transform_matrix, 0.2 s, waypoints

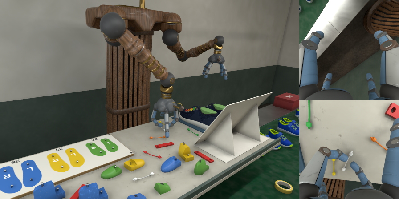R 493 -146 22, 0 0 -100, -59 -81 0, 17, tips 0 -18 163, 147 0 157, 0 19 163, -146 0 158. L 267 605 220, 0 0 -100, 0 -100 0, 195, tips 0 110 179, 110 0 179, 0 -110 179, -110 0 179. Base. Camera 1336 -947 557, -74 60 -31, 62 79 4
right matrix: 0.809 -0.587 0.001 0.493 -0.587 -0.809 0.002 -0.146 -0.001 -0.002 -1.000 0.022; gripper: 0.017; thumb: 0.000 -0.018 0.163; index: 0.147 0.000 0.157; middle: 0.000 0.019 0.163; ring: -0.146 0.000 0.158
left matrix: 1.000 0.000 -0.002 0.267 0.000 -1.000 -0.002 0.605 -0.002 0.002 -1.000 0.220; gripper: 0.195; thumb: 0.000 0.110 0.179; index: 0.110 0.000 0.179; middle: 0.000 -0.110 0.179; ring: -0.110 0.000 0.179
base: 0.000 0.000 0.000

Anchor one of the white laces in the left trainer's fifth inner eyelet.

right matrix: 0.903 -0.430 -0.001 0.492 -0.430 -0.903 0.001 -0.147 -0.001 -0.001 -1.000 0.015; index: 0.146 0.000 0.157
